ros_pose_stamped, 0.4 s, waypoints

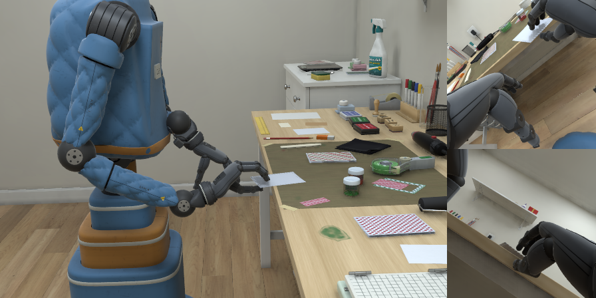R 418 -197 752, 92 21 -34, 33 8 94, 20, tips 17 29 123, 25 65 125, 6 65 125, -14 65 121. L 295 -45 694, 0 0 -100, -100 0 0, 96, tips 17 13 122, 29 -106 123, 6 -107 125, -18 -107 121. Camera 327 -1593 1222, 0 97 -26, 100 -1 -4
right_pose: {position: {x: 0.4182, y: -0.1968, z: 0.7516}, orientation: {x: 0.511, y: 0.640, z: 0.448, w: 0.358}}
right_gripper: {position: 0.0197}
right_thumb: {thumb_x: 0.0166, thumb_y: 0.0287, thumb_z: 0.1234}
right_index: {index_x: 0.0251, index_y: 0.0651, index_z: 0.1249}
right_middle: {middle_x: 0.0056, middle_y: 0.0647, middle_z: 0.1249}
right_ring: {ring_x: -0.0142, ring_y: 0.0653, ring_z: 0.1212}
left_pose: {position: {x: 0.2952, y: -0.0452, z: 0.6944}, orientation: {x: 0.707, y: -0.707, z: -0.001, w: 0.000}}
left_gripper: {position: 0.0960}
left_thumb: {thumb_x: 0.0169, thumb_y: 0.0126, thumb_z: 0.1220}
left_index: {index_x: 0.0291, index_y: -0.1060, index_z: 0.1235}
left_middle: {middle_x: 0.0056, middle_y: -0.1069, middle_z: 0.1246}
left_ring: {ring_x: -0.0180, ring_y: -0.1070, ring_z: 0.1210}

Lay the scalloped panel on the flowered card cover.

right_pose: {position: {x: 0.4186, y: -0.1969, z: 0.7516}, orientation: {x: 0.510, y: 0.641, z: 0.448, w: 0.358}}
right_gripper: {position: 0.0038}
right_thumb: {thumb_x: 0.0166, thumb_y: 0.0358, thumb_z: 0.1234}
right_index: {index_x: 0.0238, index_y: 0.0553, index_z: 0.1250}
right_middle: {middle_x: 0.0056, middle_y: 0.0546, middle_z: 0.1249}
right_ring: {ring_x: -0.0139, ring_y: 0.0564, ring_z: 0.1212}
left_pose: {position: {x: 0.2953, y: -0.0453, z: 0.6944}, orientation: {x: 0.707, y: -0.707, z: -0.001, w: 0.000}}
